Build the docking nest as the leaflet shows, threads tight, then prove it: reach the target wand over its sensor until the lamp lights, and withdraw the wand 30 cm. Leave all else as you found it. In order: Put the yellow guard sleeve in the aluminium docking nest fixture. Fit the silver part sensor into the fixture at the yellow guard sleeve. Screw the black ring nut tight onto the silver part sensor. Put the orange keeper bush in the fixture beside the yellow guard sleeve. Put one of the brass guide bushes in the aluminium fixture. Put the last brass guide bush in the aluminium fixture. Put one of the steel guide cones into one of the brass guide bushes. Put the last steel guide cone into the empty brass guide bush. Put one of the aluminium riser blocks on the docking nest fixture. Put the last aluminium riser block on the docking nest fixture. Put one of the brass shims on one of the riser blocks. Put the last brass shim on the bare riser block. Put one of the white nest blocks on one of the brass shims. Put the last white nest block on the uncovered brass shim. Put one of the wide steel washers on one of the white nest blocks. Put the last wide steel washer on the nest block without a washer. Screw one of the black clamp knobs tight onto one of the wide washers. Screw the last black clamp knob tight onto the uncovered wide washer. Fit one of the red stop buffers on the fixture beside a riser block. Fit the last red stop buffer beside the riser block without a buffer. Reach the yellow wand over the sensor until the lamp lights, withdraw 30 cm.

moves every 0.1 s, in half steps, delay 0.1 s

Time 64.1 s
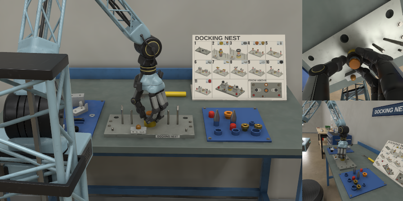C524 R500676613500600501580501440042t500472676i530515677m500537678r470518677e432522575

R504498496500546500500
R504498496500534500500
R504498496500524500500
R504498496499520499500
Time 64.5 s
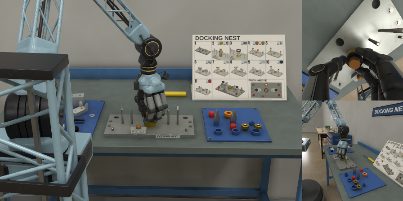C524 R501676613500600501562501421042t500472676i530514676m500537678r470518677e429523577

R504498493499520499500t500531486i500494497
R500500500500500500500
hold
hold
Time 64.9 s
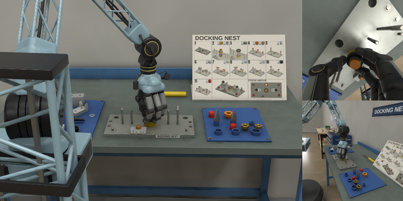C524 R500676613500600500560500420043t500473675i530515676m500539678r470517677e428524578

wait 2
Rt500529488m500477494r500491497
Rt500514496i500497499m500488498r500496499
Rt500499500i500500501m500499500r500499500
Ri500501500m500501500r500501500
hold
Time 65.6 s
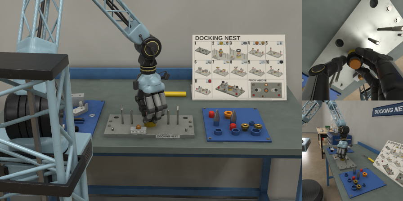C524 R501676613500600500560500420044t500472676i530515676m500539679r470518677e428524578

R501500499t500500499i500502500m500501500r500501500
Ri500503500m500501500r500502500
Rt500496500i500508500m500505500r500508500
Rt500491500i500518501m500508500r500518501
Rt500487500i500523501m500508500r500523501
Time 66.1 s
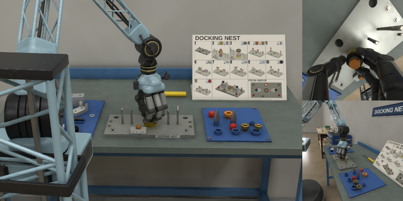C524 R501676613500600500559500419049t500469675i530518676m500541679r470519677e428524578

Rt500491501i500521501
Rt500496500i500509500m500501499r500507500
Ri500502500m500499499
R500492500t500501500i500498501m500497500r500498501
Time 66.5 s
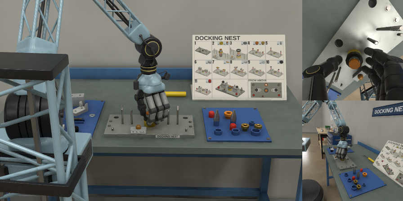C524 R501676613500600500559500419067t500458676i530541678m500549678r470540678e428524578

R500482500
R500474500m500497500
R500472500i500499500m500497500
R500478500m500497500
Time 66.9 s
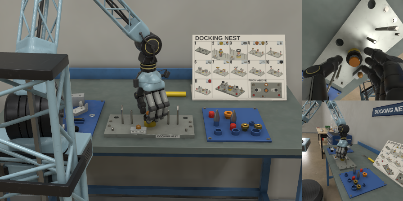C524 R501673613500600501559500419063t500459676i530539678m500546678r470539678e427523576

Rm500497500
Rm500497500
Rm500497500
Rm500496500
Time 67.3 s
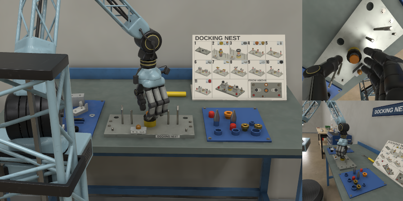C524 R501670613500600501559500419060t500459676i530539678m500543678r470538678e426521574

Rt500499500i500501500m500498500r500501500
Rt500491503i500516503m500507502r500516502
Rt500473505i500537503m500525504r500537503
Rt500457502i500571487m500539502r500570488
Rt500459499i500565481m500538499r500565481
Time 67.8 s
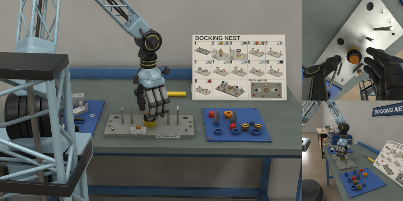C524 R501670613500600500559500419073t500451678i530553682m500548681r470553681e426521575

Ri500548477m500529496r500548477
Rt500486497i500520487r500521487
Rt500491497i500510491r500511491
Rt500495498m500502499
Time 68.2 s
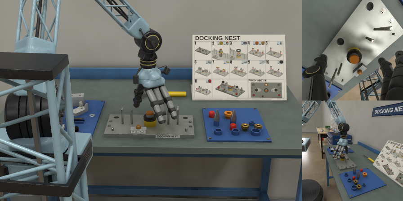C524 R501670613500600500559500419152t500412678i530619661m500589679r470620661e426521575

R500494500t500499498m500498499
R503476500t500505499i500502499m500495499
R511454502500496500500t500508500m500492500
R534434506500488500500t500509500m500491500
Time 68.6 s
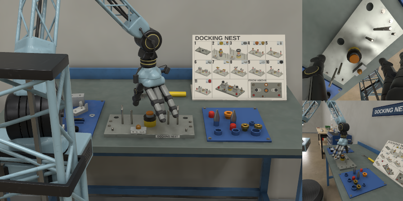C524 R501669613500600500559500419152t500410676i530625656m500587678r470624657e426521573

R560428513500480500500t500510500m500490500
R589444517500472500500t500509500m500489500
R607468521499466501500t500507499m500489499
R617492521499464501500t500506499m500489500
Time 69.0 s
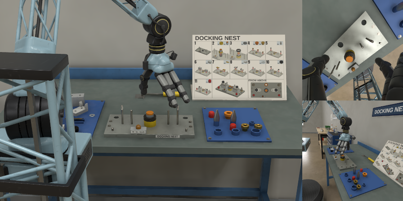C524 R512656615500600501569500427130t500422677i530625657m500575678r470624657e430518570

R619506523500464500500t500506499m500489500
R616518520501464499500t500507499m500489500
R615524522501464499500t500508500m500488500
R613532523500464500500t500508500m500488500e587556537
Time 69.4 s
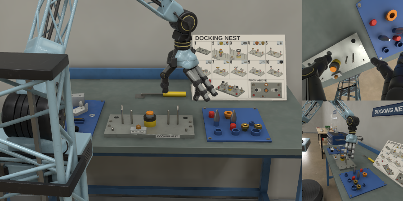C524 R535656620500600500585500447110t500429676i530625657m500562678r470624657e446526578

R613534523501464499500t500509500m500488500e590560534
R612540522503464500500t500509500m500488500e591564527
R612542522503464500500t500509500m500488500
R607544521501466499500t500509500m500488500
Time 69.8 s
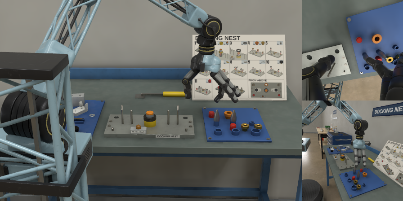C524 R558662624499600499596500471087t500438676i530625657m500548678r470624657e465538585

R600542520503468497500t500510500m500495500
R580536515503476497500t500510500m500495500
R557526511501484499500t500510500m500497500
R527514508501492499500t500511500
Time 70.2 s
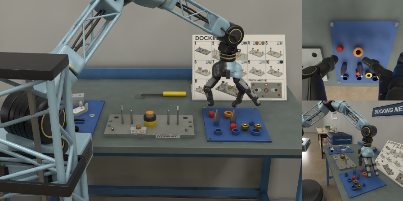C524 R579671628499600499600501493065t500449676i530625657m500538678r470624657e484554588

Rt500511500
Rt500504500i500499500m500493499r500499501
R499498499501500499500t500513497i500497503m500478494r500496503
Rt500502500i500501499m500501500r500501500
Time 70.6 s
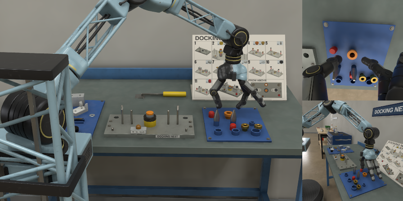C524 R581672629500600499600500496053t500459676i530624658m500535678r470624657e485555588

Rt500500501m500504501
R500510500t500500501
R500528500t500502500m500504501
R500540500t500503500
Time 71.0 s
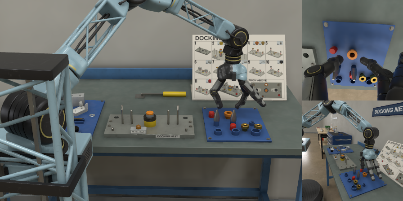C524 R581672629500600500600500496047t500461676i530625657m500532678r470625657e485555588

R500540500
R497528500
hold
hold
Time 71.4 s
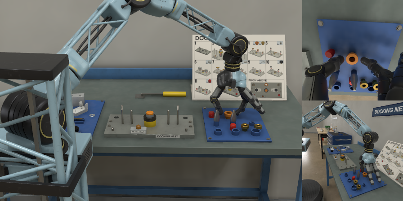C524 R581680629500600500600500496046t500464676i530625657m500533678r470624658e487558589

R500498500r500501499
Rt500504500m500497500
Rt500507500m500493500
Rt500510500m500490500
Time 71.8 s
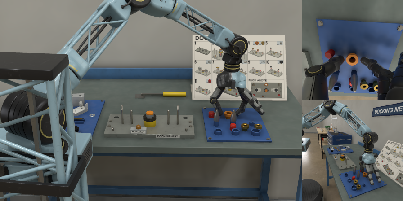C524 R581680629500600500600500496045t500465676i530625657m500533678r470624658e487558589

Rm500493500
Rt500503499i500498501m500496499r500501499
Rt500505498i500495505m500491497r500497502
Rt500508497i500493506m500486495r500493506
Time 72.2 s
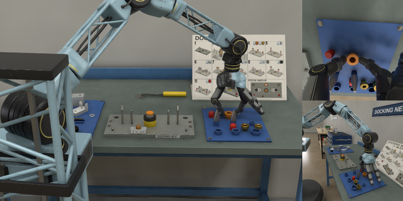C524 R581680629500600500600500496032t500471676i530624657m500527678r470623658e487558589

Ri500492506r500491507
Rt500510497i500492506m500486495r500493505
Ri500492506m500486496r500494504
Ri500492505r500493505
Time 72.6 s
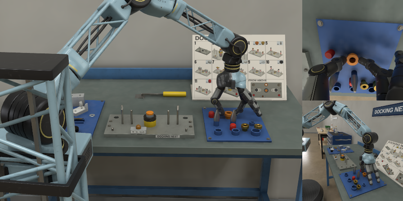C524 R581680629500600500600500496030t500472675i530615665m500525677r470612667e487558589

Ri500492505r500492505
Ri500492505r500494504
R500494500i500492505r500498501
R499480499i500492505r500498501
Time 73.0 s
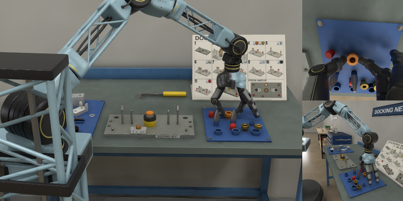C524 R581680629500600500600500496030t500472675i530605671m500525678r470604672e487558589

R492462500i500493504
R469446499
R442442499r500498501
R415452499
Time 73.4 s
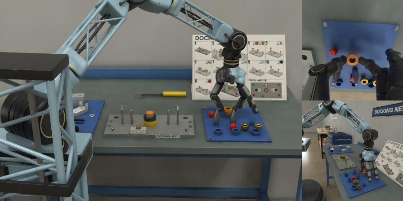C524 R579674629500600500600500496030t500472675i530598675m500525678r470603673e484554588

R398468500
R390486501i500499500r500498501
R388494499e422450492
R389500498e426456493
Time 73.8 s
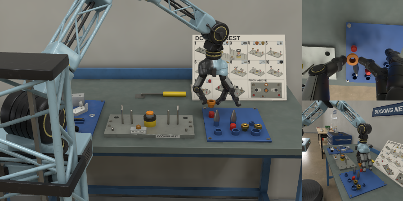C524 R560667629501600500600499496030t500472675i530597676m500525678r470602674e469541585

R389504498i500498501r500498501e430460488
R389508498e434464487
R389512498e437468487
R391514499e440470487
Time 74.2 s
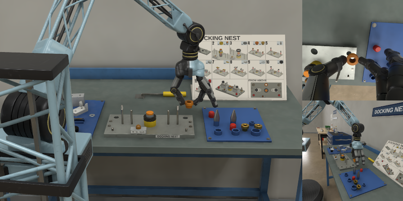C524 R538668628501600500600499496030t500472675i530595676m500525678r470600675e455532582

R392518498e443476486
R397518499e447480488
R406518500e453484490
R422518500e463488494
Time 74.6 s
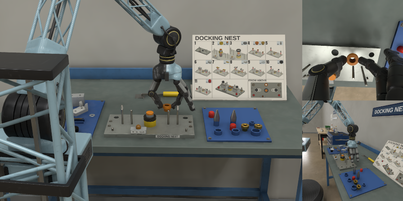C524 R514672628500600500600500496030t500472675i530595677m500525678r470599675e441526579

R439520499e473494497
R460520499e485498502
R479518500e495504506
R493512499e500504506
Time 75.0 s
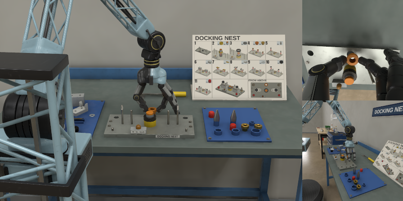C524 R503675628500600500600500496030t500472675i530595677m500525678r470599675e437525579

hold
hold
hold
hold
R499500501
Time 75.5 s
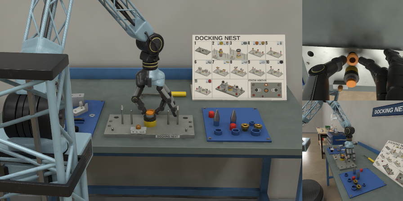C524 R502677628500600500600500496030t500472675i530595677m500525678r470599675e437526579

R500502503
R500506503
R500508500
R500508500
R500508500503500500500
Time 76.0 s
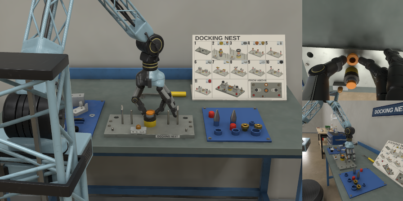C524 R502678628500600500600500496030t500472675i530595677m500525678r470599675e437526580

R500508500
R501508499
R500510500
hold
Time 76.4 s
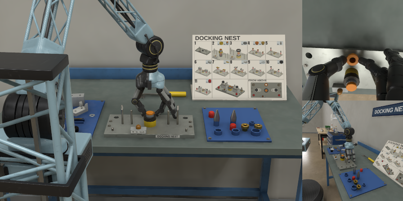C524 R502680628500600501600500496030t500472675i530595677m500526678r470599675e438527580

hold
hold
hold
Rt500506499m500490497r500499500
Rt500502499m500497499
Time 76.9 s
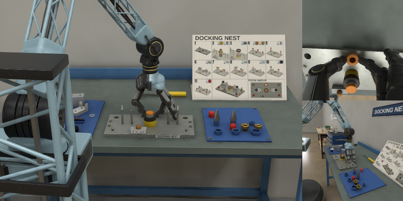C524 R502681628500600501600500496030t500472675i530595677m500526678r470599675e438527581

Rt500499500m500501500r500501500
Rr500501500
Rt500499500m500501500
Rt500499500m500501500
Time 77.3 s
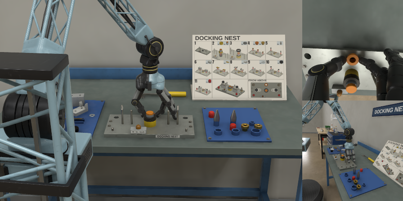C524 R502681628500600501600500496033t500471676i530595677m500527678r470600675e438527581

Rt500496500i500502499m500504500r500501499
Rt500494500i500516491m500506500r500513492
Ri500521488r500519488
Ri500520487r500519487
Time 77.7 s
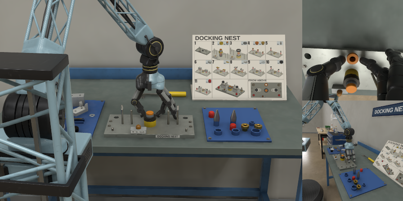C524 R502680628500600501600500496042t500466676i530607670m500532678r470610669e438527581

Ri500515489r500512491
Ri500510492r500508493
R500496500i500508494r500505495
R500480500
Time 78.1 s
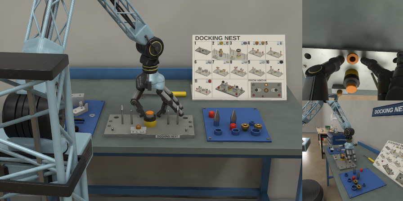C524 R502680628500600501600500496045t500465676i530621660m500533678r470622660e438527581

R507464498499502499500t500502500i500502498m500498500r500503498
R531450493497508500500m500497500r500501499
R556448485499514501500t500505499i500499501m500492498r500497503
R582452480499518501500t500500501i500502498m500499500r500501500
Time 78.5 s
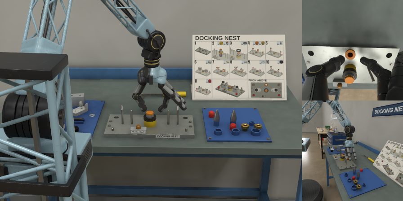C524 R506673627500600500600500493042t500466676i530622660m500531678r470624657e437525578

R595460475497522500500t500504499i500502498m500495499r500499501
R602468473496524502500t500500501i500503497m500503501r500501499
R605476473497524500500i500504496m500502501
R607478470497524500500r500504496
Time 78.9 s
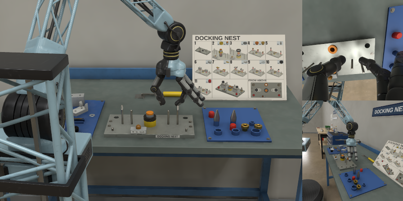C524 R524665622499600499597501477037t500468676i530621660m500528677r470621660e444525578

R606482471497524500500
R606486471497524500500
R606488471497524500500e555538522
R606490471499526499500
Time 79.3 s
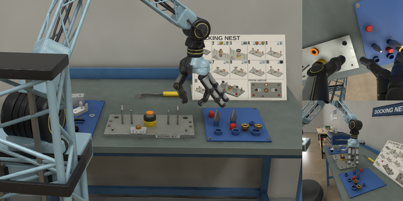C524 R546662616498600497592500461039t500467676i530621660m500530678r470621660e455531581

R605494473497524497500
R607496470496524499500
R609498471497524500500
R609504471499526499500
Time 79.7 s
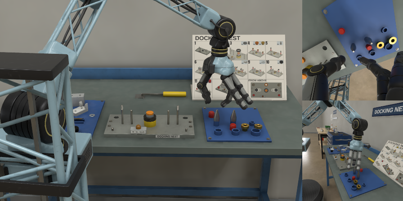C524 R570660610497600494583499444039t500467676i530621660m500530678r470621660e471542585

R606508471499526499500
R604512470497524497500
R605520473497524497500
R599532473497522497500
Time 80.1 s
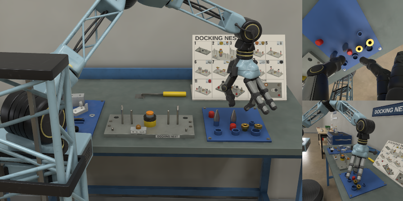C524 R589662605497600493573497432039t500467676i530621660m500530678r470621660e483551586

R585542477499520499500
R557546484500512497500e547556502
R529540491500506497500
R507524498
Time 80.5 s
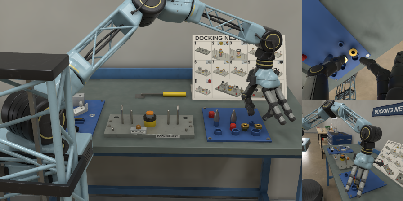C524 R604671600496600491565496424039t500468676i530621660m500530678r470621660e499567585

R501508499501502499500
hold
hold
hold
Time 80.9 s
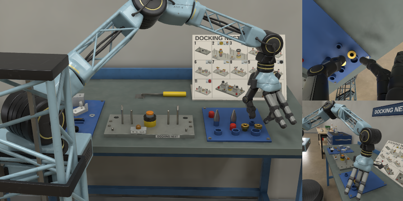C524 R605672600497600492564496423039t500468676i530621660m500530678r470621660e499567585

hold
R500516500499500501500
R499532501497500503500
R500542503497500503500
R501534501497500503500
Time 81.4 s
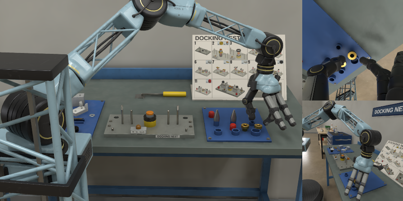C524 R605675600496600491564496423039t500468676i530621660m500530678r470621660e500569586

R500520500
hold
hold
Rt500503500i500503497m500498500r500503497
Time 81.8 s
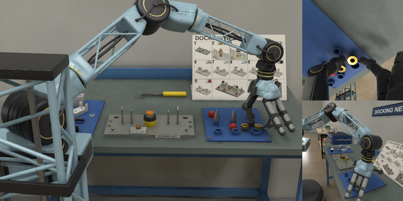C524 R605680601494599490564496423039t500468676i530621660m500530678r470621660e502572587

Rt500506500m500494500
Rt500509500m500491500
Rt500511500i500504496m500489500
Rt500506500m500495500
